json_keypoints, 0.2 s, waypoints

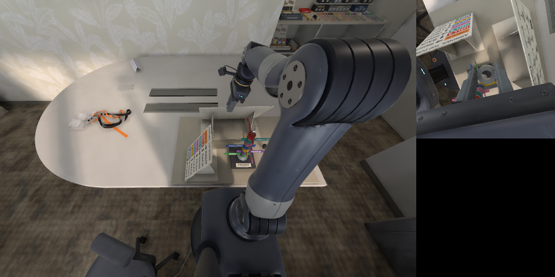R 484 55 377, 1 24 -97, 100 -2 0, 32. Base. Head 0 56. Camera 12 154 818, 56 0 -83, 0 -100 0
{"arm": {"points": [483.5, 26.5, 493.4, 458.1, 55.9, 376.8, 510.5, 54.6, 376.9]}, "base": [0.0, 0.0, 0.000], "head": [-0.002, 0.979]}

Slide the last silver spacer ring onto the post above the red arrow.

{"arm": {"points": [458.6, -8.8, 499.0, 448.9, 20.0, 382.4, 468.9, 19.6, 382.4]}, "base": [0.0, 0.2, 0.000]}
